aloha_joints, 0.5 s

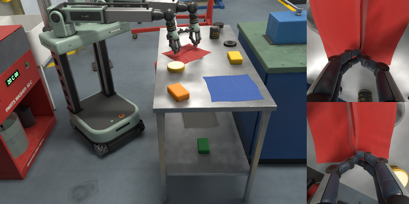R joints -43 87 264 1 -78 47, 577 324 849, 11 12 -99, 99 -8 10, 0, tips 0 -5 144, 12 4 146, -12 3 146. L joints 32 87 194 0 -82 -36, 587 508 849, 7 5 -100, -99 8 -6, 0, tips 0 5 145, 12 -3 146, -12 -3 146. Torso joints 614. Camera 1688 -819 1553, -63 52 -57, 67 74 -6
[0.557, 1.520, 0.194, -0.009, -1.433, -0.632, 0.00, 0.000, 0.005, 0.145, 0.012, -0.003, 0.146, -0.012, -0.003, 0.146, -0.748, 1.522, 0.264, 0.014, -1.365, 0.817, 0.00, 0.000, -0.005, 0.144, 0.012, 0.004, 0.146, -0.012, 0.003, 0.146, 0.614]

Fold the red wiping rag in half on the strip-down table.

[0.543, 1.514, 0.185, -0.055, -1.397, -0.605, 0.15, 0.000, 0.021, 0.146, 0.012, -0.020, 0.147, -0.012, -0.020, 0.147, -0.745, 1.522, 0.264, 0.032, -1.377, 0.812, 0.18, 0.000, -0.024, 0.145, 0.012, 0.018, 0.146, -0.012, 0.020, 0.147, 0.614]
